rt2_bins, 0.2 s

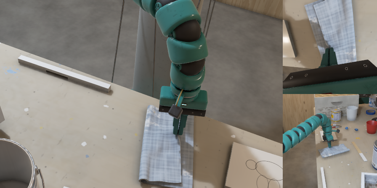R 641 271 45, 9 7 -99, 28 -96 -5, 2. Camera 1214 348 745, -66 -22 -72, -39 92 8

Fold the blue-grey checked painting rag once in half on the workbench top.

0 122 146 121 136 131 128 255
